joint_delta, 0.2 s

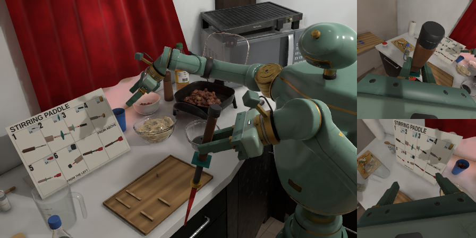R joints 66 77 -34 113 87 -109 -92, 511 -499 1215, 66 -37 -65, -49 -87 0, 96. L joints 96 42 -50 104 98 -75 41, 563 111 1366, 68 -64 -36, -68 -73 0, 26. Torso joints 360. Base. Camera 883 643 1801, -38 -77 -51, -87 48 -8

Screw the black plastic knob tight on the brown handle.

R495515514513506505503500 L513508498515501500512474 T474
